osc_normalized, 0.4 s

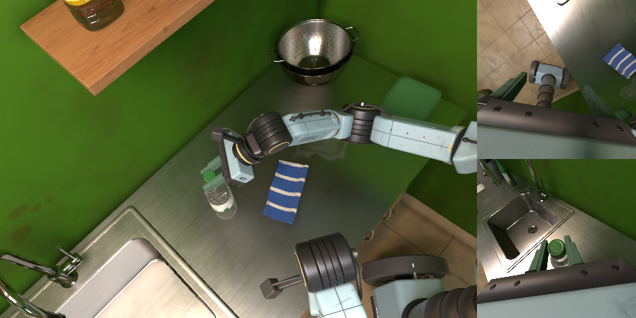R 652 -276 1154, 79 14 -59, 17 -99 -1, 31. L 422 -8 1187, 0 0 -100, 0 -100 0, 110. Camera 461 116 1910, 13 -50 -86, -99 1 -16

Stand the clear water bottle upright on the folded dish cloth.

[-0.529, -0.200, -0.008, 0.000, 0.000, 0.000, 1.00, 0.000, -0.001, 0.000, 0.000, 0.000, 0.000, -1.00]
